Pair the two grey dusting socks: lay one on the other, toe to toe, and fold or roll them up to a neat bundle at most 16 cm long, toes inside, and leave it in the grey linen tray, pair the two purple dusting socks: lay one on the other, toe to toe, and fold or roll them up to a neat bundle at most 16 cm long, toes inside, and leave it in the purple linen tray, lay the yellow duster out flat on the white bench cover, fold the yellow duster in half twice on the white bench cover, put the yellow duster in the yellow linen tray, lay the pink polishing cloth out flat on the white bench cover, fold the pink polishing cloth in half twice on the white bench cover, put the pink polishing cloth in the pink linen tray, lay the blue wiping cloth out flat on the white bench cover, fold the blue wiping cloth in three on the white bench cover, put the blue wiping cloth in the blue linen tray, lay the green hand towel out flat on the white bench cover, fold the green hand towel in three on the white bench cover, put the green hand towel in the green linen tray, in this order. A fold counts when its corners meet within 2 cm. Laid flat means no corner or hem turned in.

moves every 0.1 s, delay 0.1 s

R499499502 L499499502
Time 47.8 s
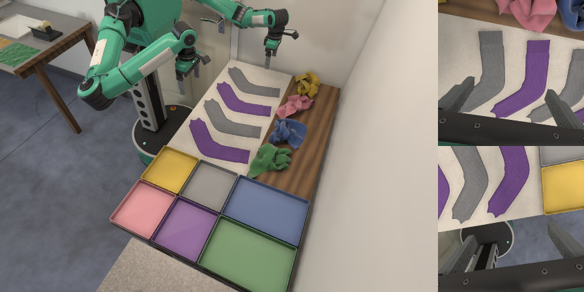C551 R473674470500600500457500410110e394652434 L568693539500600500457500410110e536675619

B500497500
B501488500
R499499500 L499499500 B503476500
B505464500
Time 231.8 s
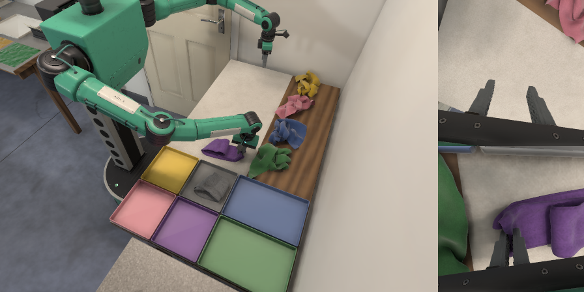C551 R528747438489599502404489525007e449670404 L564707558499600500491499400050e494643620

R488482503498500492500
R486482503498501491500
R484482504498501490500
R482483505497501490500e486498478
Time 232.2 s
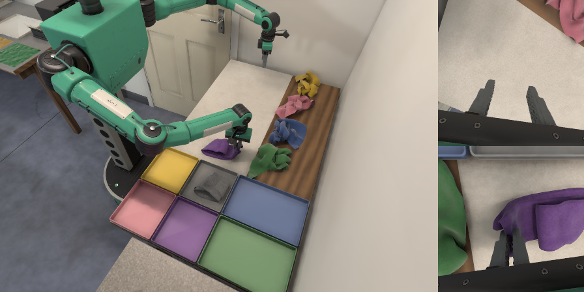C551 R523741440501600499404501526007e445668395 L564707559499600500491499400050e494643620

R481486506497501490500e486499481
R480490506497501489500
R480493506497500489500
R481496507497500489500
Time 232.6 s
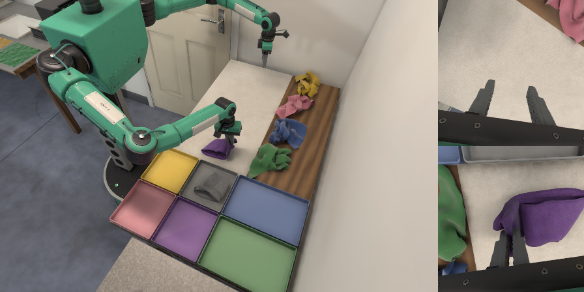C551 R515735443518598494406519527006e437666383 L564707558499600500491499400050e494643620

R481500506497501490500
R482504505497501490500
R483507505498501490500
R484509504498500490500
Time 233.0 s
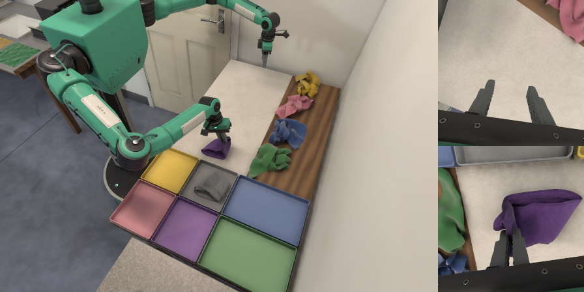C551 R508736445531595490409533527006e433667380 L564707558499600500491499400050e494643620

R486510503498500491500
R488511502497501492500
R490511503498501492500
R492511503498500493500
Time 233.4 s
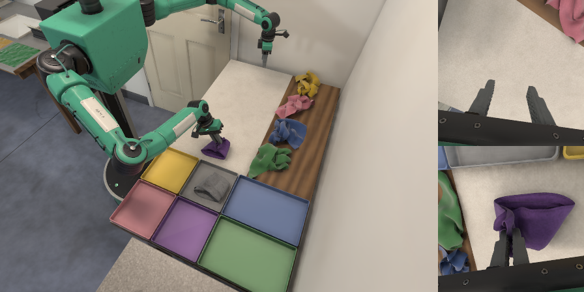C551 R503741446543589487414545526006e429672378 L564707558499600500491499400050e494643620

R493510502498500494500
R494509500498500495500
R496505500499500496500
hold
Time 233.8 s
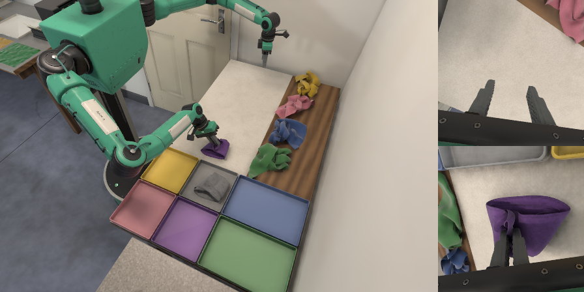C551 R501745447550585484418552525006e427676378 L564707558499600500491499400050e494643620

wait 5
R499499499
hold
hold
hold
R499499500500500500508
hold
